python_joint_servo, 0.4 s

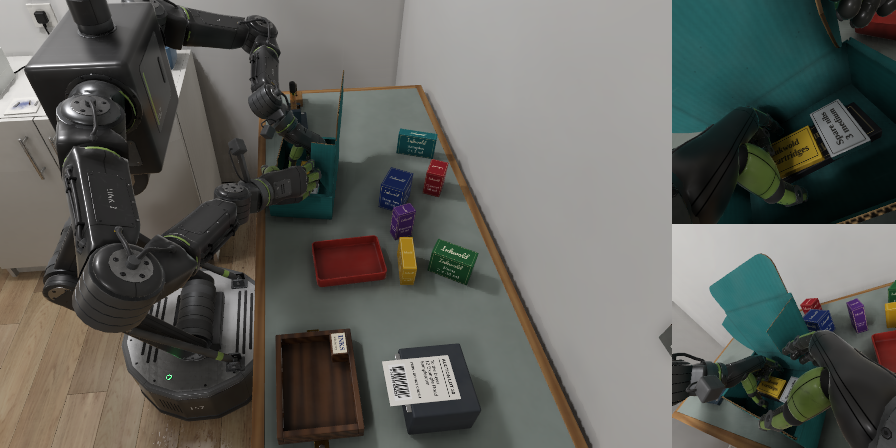R joints 74 75 -109 139 156 18 -15, 354 -88 145, 0 91 -42, 100 0 0, 89, tips 15 -5 124, 22 98 126, 4 99 126, -13 100 122, -28 99 105. L joints 66 34 -95 122 27 -77 89, 408 35 17, -1 -10 -99, -99 15 -1, 54, tips 15 1 124, 15 -94 126, 6 -43 74, -10 -41 66, -22 -39 60. Torso joints 433. Base. Camera 369 -892 789, 8 69 -72, 99 -11 1
right.servo_j([1.294, 1.306, -1.909, 2.419, 2.716, 0.322, -0.257])
right.gripper.move(0.089)
right.move_thumb(0.015, -0.005, 0.124)
right.move_index(0.022, 0.098, 0.126)
right.move_middle(0.004, 0.099, 0.126)
right.move_ring(-0.013, 0.100, 0.122)
right.move_little(-0.028, 0.099, 0.105)
left.servo_j([1.157, 0.588, -1.652, 2.131, 0.463, -1.338, 1.562])
left.gripper.move(0.054)
left.move_thumb(0.015, 0.001, 0.124)
left.move_index(0.015, -0.094, 0.126)
left.move_middle(0.006, -0.043, 0.074)
left.move_ring(-0.010, -0.041, 0.066)
left.move_little(-0.022, -0.039, 0.060)
torso.move(0.433)
base.move(0.000, 0.000, 0.000)

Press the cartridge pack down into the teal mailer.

right.servo_j([1.217, 1.435, -1.837, 2.413, 2.580, 0.194, -0.155])
right.gripper.move(0.090)
right.move_index(0.022, 0.100, 0.126)
right.move_ring(-0.013, 0.099, 0.122)
right.move_little(-0.027, 0.099, 0.105)
left.servo_j([1.150, 0.591, -1.658, 2.126, 0.455, -1.331, 1.563])
left.move_thumb(0.014, 0.000, 0.124)
left.move_middle(0.005, -0.044, 0.075)
left.move_ring(-0.010, -0.041, 0.065)
left.move_little(-0.021, -0.039, 0.060)
